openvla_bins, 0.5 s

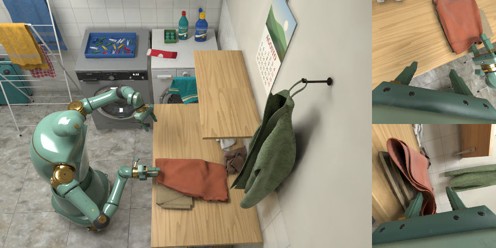R -164 289 1684, 100 -2 6, 3 -60 -80, 58. L -218 5 1744, 40 74 54, -52 67 -53, 80. Base. Camera 2450, 3 -60 -80

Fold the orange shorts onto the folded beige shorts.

128 135 137 128 128 128 0 128 128 128 128 128 128 186 128 128 128
